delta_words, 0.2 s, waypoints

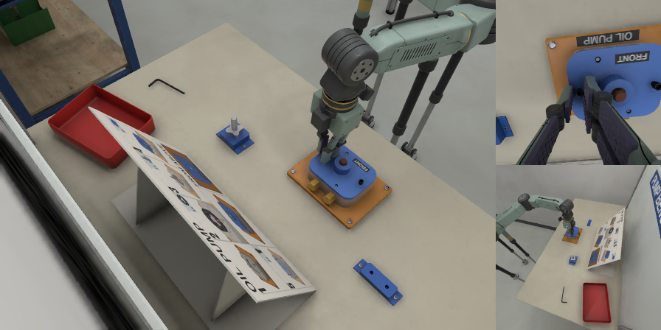R 160 691 521, 0 100 0, 57 0 -82, 13. Base. Camera 766, -1 82 57, 100 1 0

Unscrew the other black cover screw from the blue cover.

R left 1 cw 54 B500499500
